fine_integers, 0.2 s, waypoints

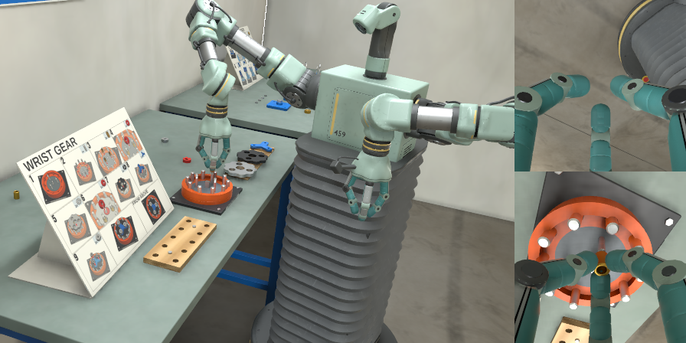R 347 -317 90, 0 0 -100, -16 99 0, 8, tips 0 -11 146, 11 7 146, -10 6 146. L 409 165 141, 0 0 -100, -16 -99 0, 21, tips 0 18 146, 16 -9 147, -16 -9 147. Base. Camera 1481 500 676, -79 -47 -39, -54 83 11
34742,-31724,8968,-2498,31269,22,806,0,-1104,14569,1129,710,14581,-1006,600,14645,40908,16548,14098,-31304,2492,6,2107,0,1842,14634,1606,-941,14663,-1628,-893,14661,0,0,0

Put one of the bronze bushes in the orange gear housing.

34752,-31786,8331,-2503,31268,36,0,100,-122,14091,-518,-8,13701,499,-27,13755,40867,16489,14129,-31298,2495,-59,2089,0,1800,14621,1604,-942,14615,-1680,-934,14639,23,10,2
